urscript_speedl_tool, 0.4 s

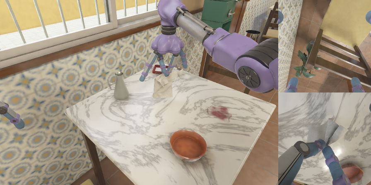R 112 398 719, 0 100 0, 50 0 -87, 0, tips 0 -11 181, 116 0 177, -1 7 182, -128 0 172. L -441 329 301, -8 100 0, 94 7 35, 195, tips 0 110 179, 110 0 179, 0 -110 179, -110 0 179. Camera 1326, -2 58 81, 100 3 0

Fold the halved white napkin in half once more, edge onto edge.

speedl(in_tool([-0.117, 0.048, -0.014, -0.02, -0.01, 1.17]), a=5) # right
rq_move(255) # right
set_thumb([0.000, 0.000, 0.000]) # right
set_index([0.000, 0.000, 0.000]) # right
set_middle([0.000, 0.000, 0.000]) # right
set_ring([0.000, 0.000, 0.000]) # right
speedl(in_tool([0.000, 0.000, 0.000, 0.00, 0.00, 0.00]), a=5) # left
rq_move(0) # left
set_thumb([0.000, 0.000, 0.000]) # left
set_index([0.000, 0.000, 0.000]) # left
set_middle([0.000, 0.000, 0.000]) # left
set_ring([0.000, 0.000, 0.000]) # left
